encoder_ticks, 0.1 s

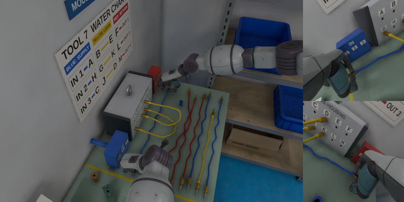R joints 71 43 -88 56 91 -30 -13, 842 -397 20, 1 -1 -100, 94 35 0, 2, tips 24 40 133, 27 71 135, 9 54 79. L joints 55 36 -77 100 18 -79 87, 661 114 20, 0 -1 -100, -94 -33 0, 2, tips 23 -41 133, 27 -72 134, 9 -54 80. Torso joints 569. Base. Camera 317 416 961, 43 -53 -73, -78 -62 0
2857,2542,1042,2681,3088,1711,1903,2,24,40,133,27,71,135,9,54,79,2670,2461,1175,3181,2254,1153,3037,2,23,-41,133,27,-72,134,9,-54,80,569,0,0,2048

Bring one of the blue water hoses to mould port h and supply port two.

2855,2541,1048,2676,3097,1705,1893,0,25,46,130,28,66,132,9,55,79,2670,2461,1176,3182,2257,1152,3035,0,25,-48,130,28,-66,132,9,-56,78,569,0,0,2048
